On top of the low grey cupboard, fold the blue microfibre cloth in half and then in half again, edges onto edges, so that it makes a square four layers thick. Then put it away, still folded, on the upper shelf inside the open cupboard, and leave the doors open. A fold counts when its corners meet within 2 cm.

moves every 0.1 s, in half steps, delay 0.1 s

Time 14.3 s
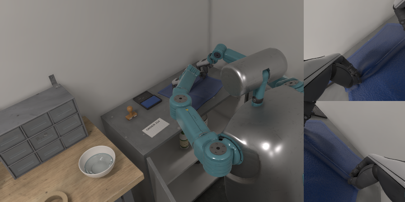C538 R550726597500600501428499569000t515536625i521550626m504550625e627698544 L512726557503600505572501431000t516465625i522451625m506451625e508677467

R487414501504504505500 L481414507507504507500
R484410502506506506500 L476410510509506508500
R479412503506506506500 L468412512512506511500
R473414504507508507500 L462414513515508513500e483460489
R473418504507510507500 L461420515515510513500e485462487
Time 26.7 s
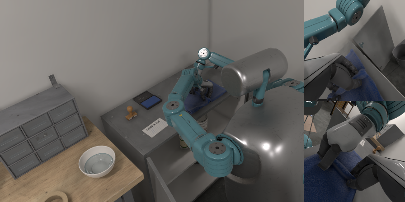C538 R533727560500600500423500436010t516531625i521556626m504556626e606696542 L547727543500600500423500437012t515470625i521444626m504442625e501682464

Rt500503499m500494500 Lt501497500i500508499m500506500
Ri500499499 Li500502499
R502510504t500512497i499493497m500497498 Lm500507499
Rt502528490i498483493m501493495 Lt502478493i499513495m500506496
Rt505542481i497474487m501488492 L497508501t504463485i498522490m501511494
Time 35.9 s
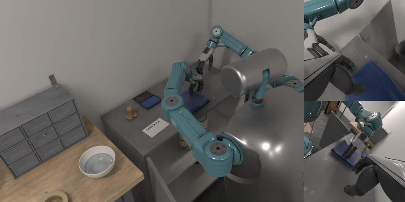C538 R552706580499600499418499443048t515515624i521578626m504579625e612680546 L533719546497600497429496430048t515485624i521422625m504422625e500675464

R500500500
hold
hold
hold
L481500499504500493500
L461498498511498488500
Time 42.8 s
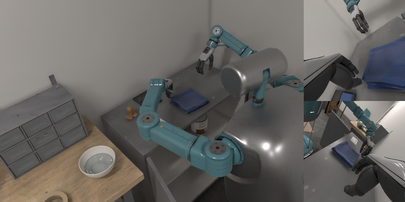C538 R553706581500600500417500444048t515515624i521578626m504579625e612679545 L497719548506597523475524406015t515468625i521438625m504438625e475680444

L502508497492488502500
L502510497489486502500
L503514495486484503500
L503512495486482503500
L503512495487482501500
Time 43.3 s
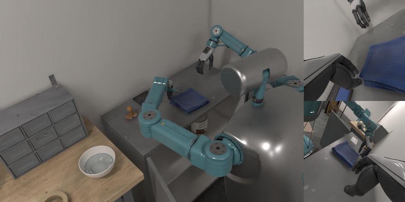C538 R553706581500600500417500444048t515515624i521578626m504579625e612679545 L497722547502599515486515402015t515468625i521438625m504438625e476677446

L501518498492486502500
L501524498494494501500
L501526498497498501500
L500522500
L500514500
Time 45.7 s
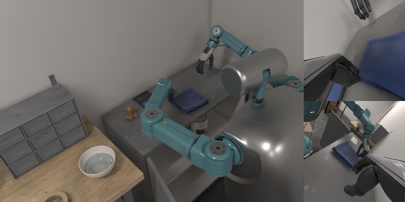C538 R553706581500600500417500444048t515515624i521578626m504579625e612679545 L498728546501600509494509401001t515460624i522443626m504445625e478678448

L517448500499522502500t500517500i499486499m500487500
L532466500497528501500t500518500i500483500m500483500
L542482502497532501500t500516500i500484500m500483500
L547492502496534502500
L547496502496536502500
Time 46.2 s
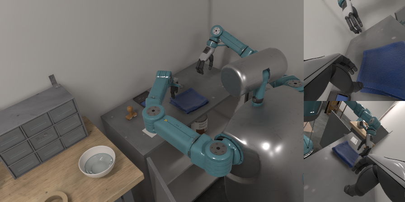C538 R553706581500600500417500444048t515515624i521578626m504579625e612679545 L505718546502600506471507405041t515481624i521425625m504425625e480675450

L549498502496536502500
L548500501496534502500
L547500502498532503500
L544504503498532503500e536498525
L545506501496532502500e538492526
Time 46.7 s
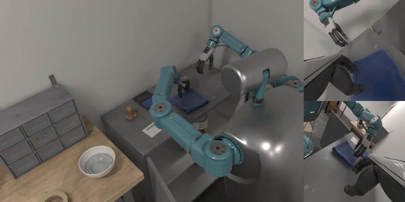C538 R553706581500600500417500444048t515515624i521578626m504579625e612679545 L518718547501600503442503418048t515484624i521422625m504422625e488677457

L545506501498532503500e541492525
L542506502498532503500e545496526
L542506502498530503500
L539508502498528503500
L532506502499522502500
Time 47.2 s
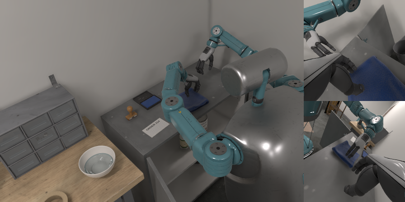C538 R553706581500600500417500444048t515515624i521578626m504579625e612679545 L529719547498600501421499439048t515484624i521422625m504422625e500676464

L522504500499516502500
L510502499
hold
hold
L500502500
L503518499503502499500
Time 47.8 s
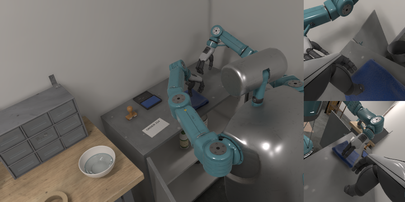C538 R553706581500600500417500444048t515515624i521578626m504579625e612679545 L533720547497600500415498447048t515484624i521422625m504421625e508676467

L506536499
L503536499
L503528499
L500518500
hold
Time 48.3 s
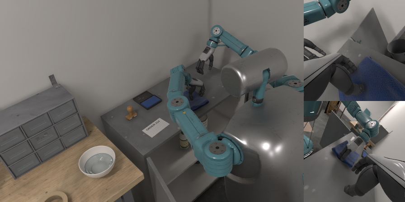C538 R553706581500600500417500444048t515515624i521578626m504579625e612679545 L534727547497600502415499448047t514485624i521422625m504422625e506680466

L500508500t501500501m500500501
Li500499501
Lt501500501
Lm501499501
Lt502501500i501498500
hold
Lt502500500i501500500m500501500
L498508499t501495500i500505500m500506500
hold
Li500505500m500506500
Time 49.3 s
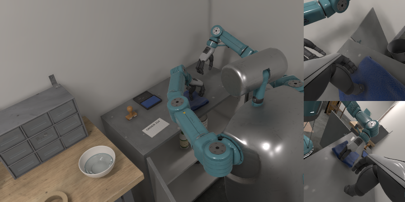C538 R553706580500600500417500444048t515515624i521578626m504579625e612679545 L534727547497600502415499448046t515484624i522423626m505424626e506680466

L500506500t500495500i500506500m500506500
Li500506500m500506500
L500508500t501495500i500506500m500506500
Lt501494500i500506500m500506500
Lt501494500i500506500m499506500
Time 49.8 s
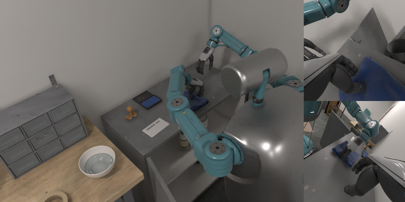C538 R553706581500600500417500444048t515515624i521578626m504579625e612679545 L534727547497600502415498448035t514482625i521431626m505433626e506680466

Lt501493500i500506500m499506500
Lt501498500i500506500m500506500
Li500507500m500506500
Li500507499m500506499
Li500507499m500506499
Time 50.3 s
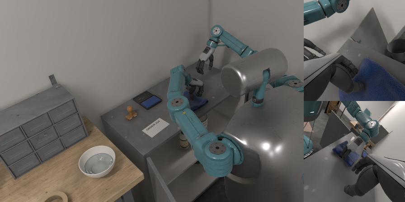C538 R553706581500600500417500444048t515515624i521578626m504579625e612679545 L534727547497600501415498448026t514480625i521439626m504441626e506680466

Li500507499m500506499
Lm500505500
Li500506500m500505500
Li500506499m500506499
Li499507498m500506499
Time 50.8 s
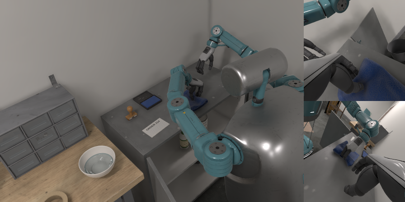C538 R553706581500600500417500444048t515515624i521578626m504579625e612679545 L534727547497600502415498448020t514481625i522446626m504447626e506680466

L497508501t501485498i499508497m500504498
Lt503468491i498517492m501508495
Lt505454483i497525486m502513492
Lt506453480i497527484m502515491
Li498528485
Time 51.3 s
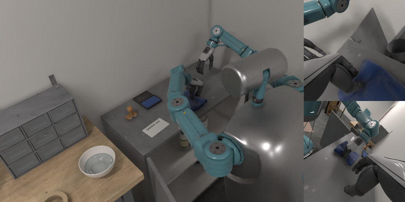C538 R553706580500600500417500444048t515515624i521578626m504579625e612679545 L534727547497600501415498448012t514477624i520450625m503450625e506680466

Lt506455480i497528484m503515492
Lt506455480i496529484m503516492
Lt506454479i496529483m502517491
L500500500500500500500t506453479
L498490496t506452478
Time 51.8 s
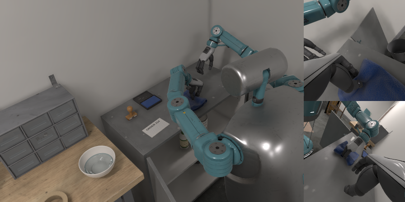C538 R553706581500600500417500444048t515515624i521578626m504579625e612679545 L534727547497600502415498447010t515476625i521452625m504451626e507680466

L496474492m501517490
L493448486e474468492
L492426483498500499500e476452486
L490416479498498499500e474448485
L490414476498494499500
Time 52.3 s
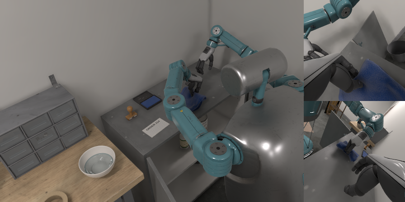C538 R553706581500600500417500444048t515515624i521578626m504579625e612679545 L533716545497600501415498447009t515476625i521452625m504451626e502673464

L487426472497486501500
L487448469497476501500
L486466471500470500500t506451478
L486474471500468500500
L490480476498474499500
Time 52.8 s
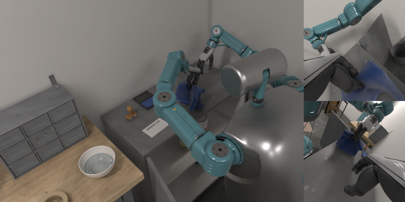C538 R553706581500600500417500444048t515515624i521578626m504579625e612679545 L529699537496600500425497434009t513476625i521453625m504451626e491663457

L492484483498480499500
L495492489498488499500
hold
L500500500
hold
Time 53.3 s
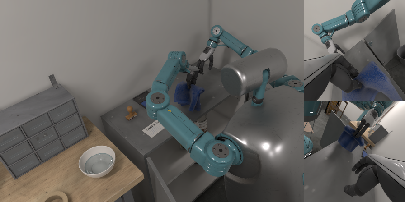C538 R553706581500600500417500444048t515515624i521578626m504579625e612679545 L527696533497600498436497423009t512476625i521453625m504450627e485659452

hold
hold
hold
hold
hold
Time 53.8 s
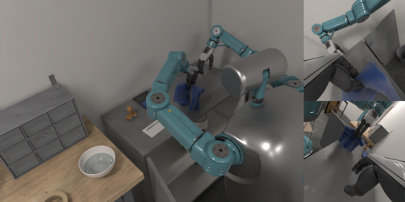C538 R553706581500600500417500444048t515515624i521578626m504579625e612679545 L527696533497600498436497423009t512476625i521453625m504450627e485660452

hold
hold
hold
hold
hold
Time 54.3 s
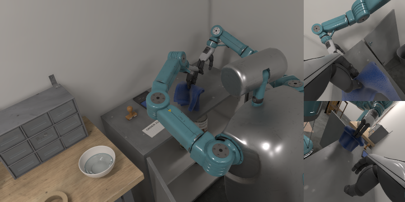C538 R553706581500600500417500444048t515515624i521578626m504579625e612679545 L527696533497600498436497423009t512476625i521453625m504450627e485660452

hold
hold
hold
hold
hold
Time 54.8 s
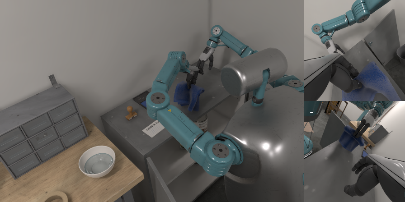C538 R553706581500600500417500444048t515515624i521578626m504579625e612679545 L527696533497600498436497423009t512476625i521453625m504450627e485660452

hold
hold
hold
hold
hold
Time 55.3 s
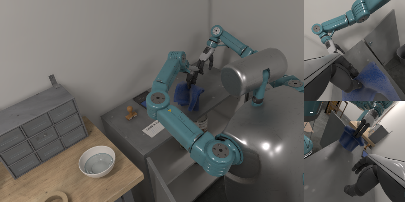C538 R553706581500600500417500444048t515515624i521578626m504579625e612679545 L527696533497600498436497423009t512476625i521453625m504450627e485660452

hold
hold
hold
L504500483499492502500
L506502466499482502500
L507502447497474501500
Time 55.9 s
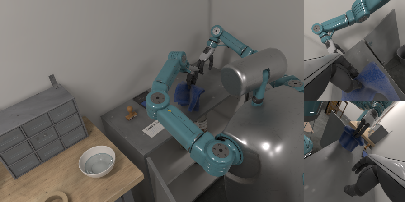C538 R553706581500600500417500444048t515515624i521578626m504579625e612679545 L528696532497600497438496422009t511476625i521453625m504450627e485659451

L510502435496468502500
L512504429496464502500
L513504427494464501500
L511504426493464500500i496526484
L513504427493464500500
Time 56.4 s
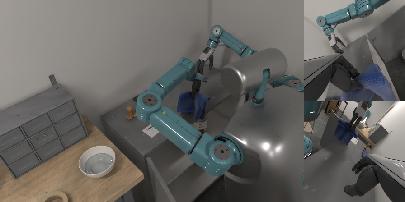C538 R553706581500600500417500444048t515515624i521578626m504579625e612679545 L530697514496600494463493407009t509476624i521454624m504450627e477651439

L513504427493464500500e500460468
L513504427493462500500
L510512432494462501500
L509524441497464501500
L504542455500464500500
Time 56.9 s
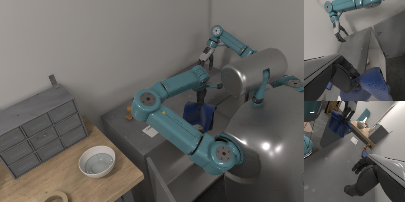C538 R553706581500600500417500444048t515515624i521578626m504579625e612679545 L534698495499599488496488401008t506475624i521455624m504450627e476642431

L501560467501462503500
L498580482504464505500
L497592493506464506500e523522552
L494598498507464507500t516452479e528534562
Re498500499 L494600501507464507500e533544568
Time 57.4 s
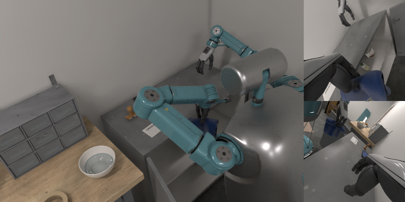C538 R553706581500600500417500444048t515515624i521578626m504579625e612679546 L534716487499600491530491405007t503474623i521456623m504449627e479643436

L496600499507466507500e538556569
L493602500506466509500e537570566
L492602502508466510500e530600559
L489600502508466513500e527612550
L481600504512468515500e524618533
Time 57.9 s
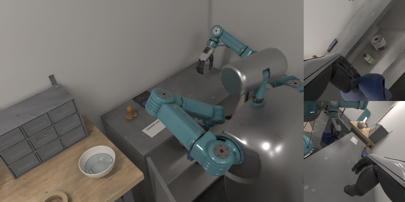C538 R553706581500600500417500444048t515515624i521578626m504579625e612679545 L532741487494600495556500417005t501473623i521457623m504449627e487661454

L472596510517474518500e518620517
L463588511519480522500t520454480e509622497
L453582512519482525500e509612487
L447574515521484526500e507602478
L444568518519486525500e504598469
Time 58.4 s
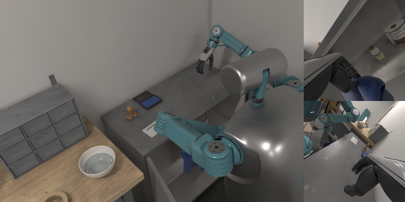C538 R553706581500600500417500444048t515515624i521578626m504579625e612679545 L522769490475597507574523437003t498471622i521458623m504448628e492693457

L439560519518484524500e501590460
L436550517516484523500e503578456
L447536515511488519500t522457481i497521487e505560465
L461526512505490513500e504540476
L478512507503494507500e503520488
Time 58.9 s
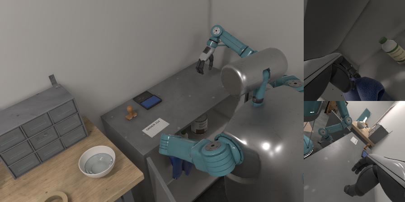C538 R553706581500600500417500444048t515515624i521578626m504579625e612679545 L508783495455588515574546452001t497469621i520459622m505447628e493715448

L492502502
L497500501502502501500
hold
hold
L500498500
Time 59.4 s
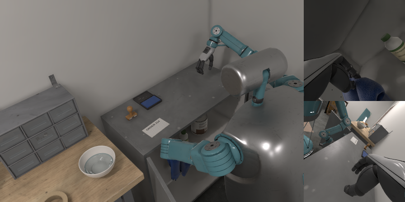C538 R553706581500600500417500444048t515515624i521578626m504579625e612679545 L504785496451585516573551455001t496469621i520460622m505447628e494717446

hold
hold
hold
hold
hold
